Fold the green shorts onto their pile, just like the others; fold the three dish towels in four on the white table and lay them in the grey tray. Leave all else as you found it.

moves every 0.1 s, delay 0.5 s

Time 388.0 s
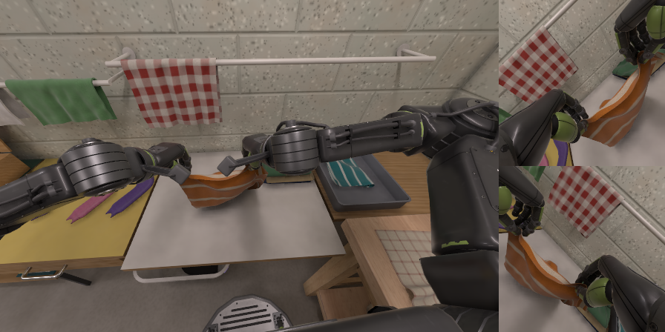C545 R502581333493597522468476592000t516545622i522557625m504553625r487550622l472552609e590541312 L456583328503597523485523404000t516456622i521443625m504445624r487447621l473445610e381567272 E492545

R495468494504502501500 L494466497504501500500
R496470492503502501500 L495468495504501500500
R496471490503502501500 L495469493503501499500
R496471489503502501500 L495470491503501499500
R497473488503501500500 L496471490503500500500
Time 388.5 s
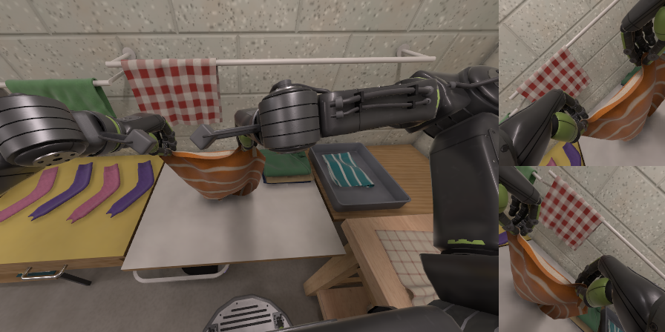C545 R498563332492595530474469591000t516545622i522557625m504553625r487550622l472552609e584530312 L451565330506595530482530406000t516456622i521443625m504445624r487447621l473445610e378558268 E492545

R498474487503501500500e493481492 L496473489503500500500
R498476488503501501500e494481491 L497474489503500500500
R498477488e496480489 L498476489503500499500
R499479488502500500500e499478486 L499477489
R500481489502500500500e499482488 L499480490502500500500
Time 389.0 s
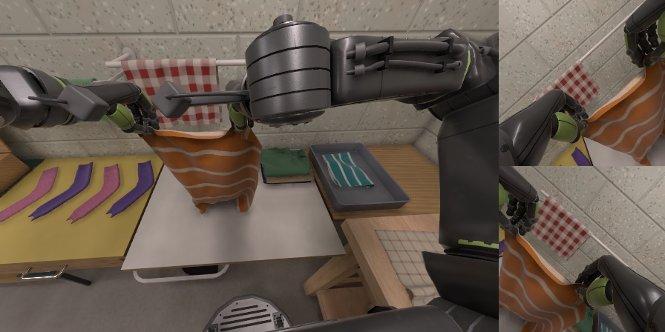C545 R495547328491593536478463590000t516545622i522557625m504553625r487550622l472552609e578521310 L448548327507593536481537409000t516456622i521443625m504445624r487447621l473445610e377552267 E492545

R500489493e499492494 L500488494
hold
L501499500
hold
hold
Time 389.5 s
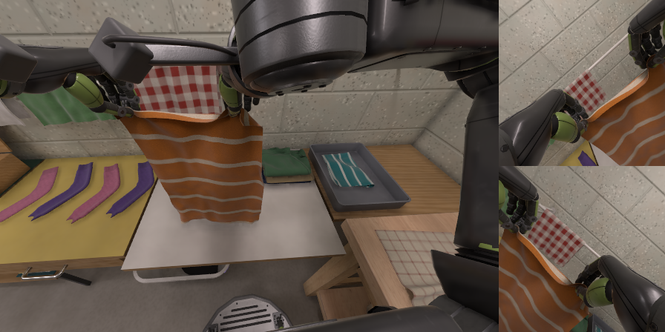C545 R494536323491591540479459589000t516545622i522557625m504553625r487550622l472552609e576510305 L446537322508591540482541410000t516456621i521443625m504445624r487447621l473445610e377546265 E492545

hold
R503498498 L503498497
hold
L503499498
R502500499
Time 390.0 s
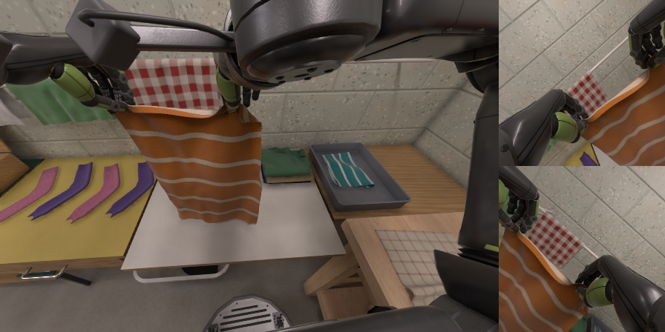C545 R493534321491591540479459589000t516545622i522557625m504553625r487550622l472552609e576507303 L446534321508591541482541411000t516456621i521443625m504445624r487447621l473445610e377545265 E492545

hold
hold
hold
hold
hold
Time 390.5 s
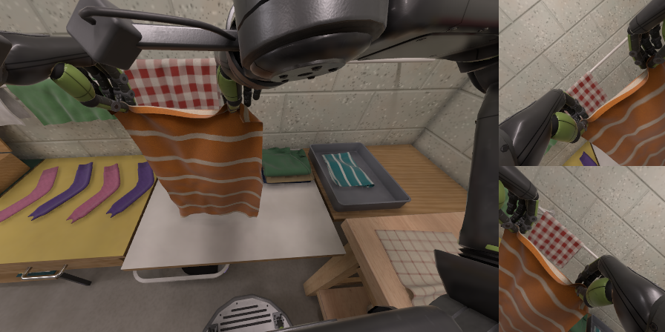C545 R494533321491591540479459589000t516545622i522557625m504553625r487550622l472552609e576507303 L446534321508591541482542411000t516456621i521443625m504445624r487447621l473445610e377544266 E492545

hold
hold
hold
hold
hold
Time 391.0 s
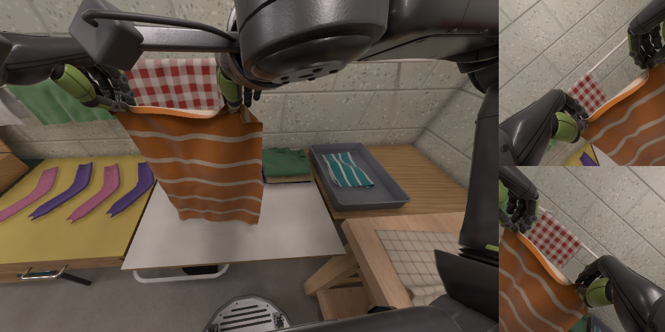C545 R494534321491591540479459589000t516545622i522557625m504553625r487550622l472552609e576507303 L446534321508591541481542411000t516456621i521443625m504445624r487447621l473445610e377544266 E492545

hold
hold
hold
hold
hold
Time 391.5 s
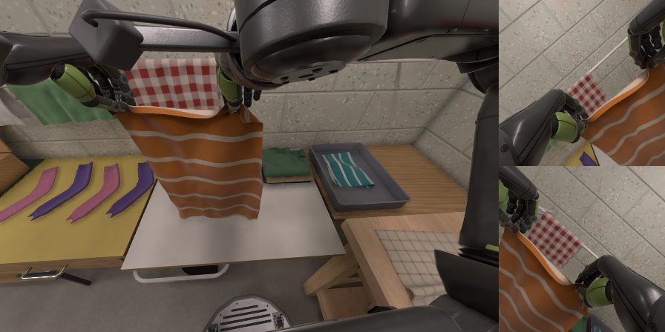C545 R494534321491591540479459589000t516545622i522557625m504553625r487550622l472552609e576507303 L446534321508591541481542411000t516456621i521443625m504445624r487447621l473445610e377544266 E492545

hold
hold
hold
hold
hold
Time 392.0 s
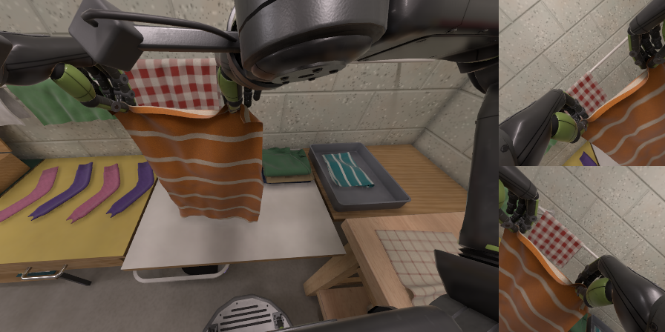C545 R494534321491591540479459589000t516545622i522557625m504553625r487550622l472552609e576507303 L446534321508591541482542411000t516456621i521443625m504445624r487447621l473445610e377544266 E492545

hold
hold
hold
hold
hold
